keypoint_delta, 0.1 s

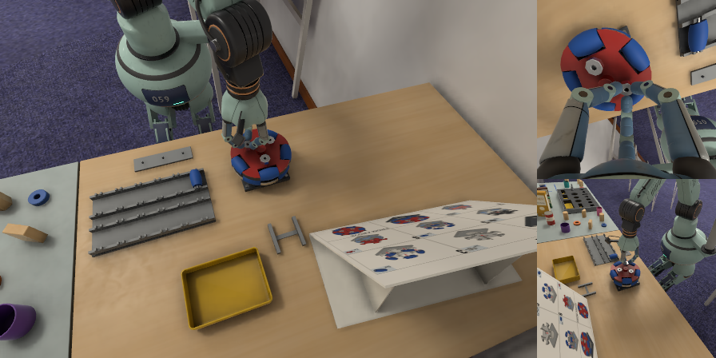R -37 469 376, 0 100 1, -83 0 56, 14, tips 0 -15 147, 13 8 147, -13 8 147. Base. Camera 572, 2 86 50, 100 -3 0

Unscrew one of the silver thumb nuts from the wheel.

R500506500503500507496500493t500500500i500500500m499500500 B500500500
